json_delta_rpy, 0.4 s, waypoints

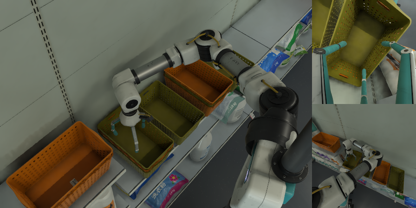R 504 -180 165, -1 0 -100, 33 94 0, 127, tips 0 -70 200, 60 35 200, -60 35 200. Base. Camera 162 447 1443, 20 -53 -82, -92 -39 2

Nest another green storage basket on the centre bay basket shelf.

{"arm": {"position": {"x": 1.8, "y": 0.3, "z": -71.3}, "rotation": {"roll": 0.1, "pitch": -0.3, "yaw": 0.1}, "thumb": {"thumb_x": 0.0, "thumb_y": -0.2, "thumb_z": 0.0}, "index": {"index_x": 0.1, "index_y": -0.1, "index_z": 0.2}, "middle": {"middle_x": -0.1, "middle_y": -0.1, "middle_z": 0.2}}, "base": {"forward": 0.0, "left": -0.1, "turn_left": 0.0}}
